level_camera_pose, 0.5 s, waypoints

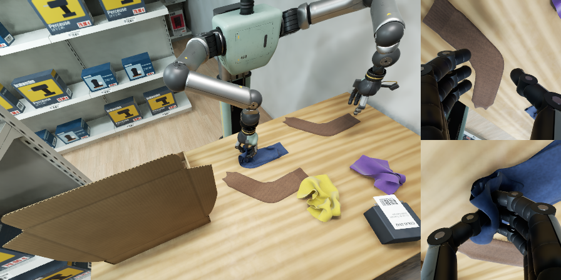R 86 750 568, -5 100 -1, 98 5 -21, 5, tips 0 -10 142, 23 9 145, 0 13 146, -23 9 145. L 603 624 686, 0 100 0, -42 0 -91, 50, tips 0 35 145, 23 -33 147, 0 -33 146, -23 -33 147. Base. Camera 805, -9 74 66, 99 12 0
R522688392495600499598505479005t500500500i500500500m500500500r500500500 L651656422500600500458500409050t500500500i500500500m500500500r500500500 B500500500

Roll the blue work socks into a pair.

R527687391465594499594535495000t500505498i500499499m500496499r500499500
